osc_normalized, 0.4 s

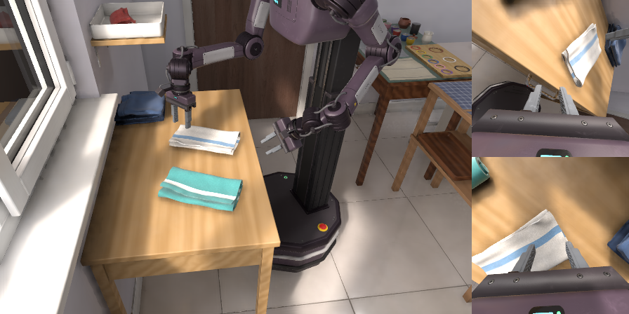R 486 -73 835, 9 8 -99, 47 -88 -3, 58. L 234 154 812, 48 -50 -72, 12 -78 62, 34. Base. Camera 707 1032 1577, -29 -72 -64, -93 37 0

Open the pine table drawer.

[-0.002, 0.004, 0.006, 0.000, 0.031, 0.226, 0.00, -0.099, -0.056, -0.143, -0.267, 0.100, 0.230, 0.39, 0.000, 0.000, 0.000]
